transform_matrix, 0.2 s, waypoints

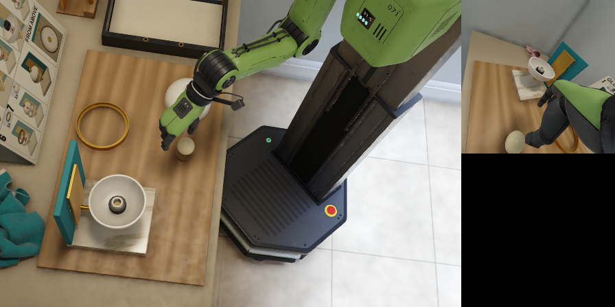R 454 -155 150, 0 0 -100, 100 0 0, 40, tips 15 9 125, 15 84 125, 7 44 74, -10 41 66. Base. Camera 864 253 1357, -37 -23 -90, -76 63 15
matrix: -0.003 1.000 0.004 0.454 1.000 0.003 -0.002 -0.155 -0.002 0.004 -1.000 0.150; gripper: 0.040; thumb: 0.015 0.009 0.125; index: 0.015 0.084 0.125; middle: 0.007 0.044 0.074; ring: -0.010 0.041 0.066
base: 0.000 0.000 0.000

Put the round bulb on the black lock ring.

matrix: 0.005 1.000 -0.001 0.429 1.000 -0.005 -0.003 -0.158 -0.003 -0.001 -1.000 0.130; gripper: 0.039; thumb: 0.015 0.010 0.125
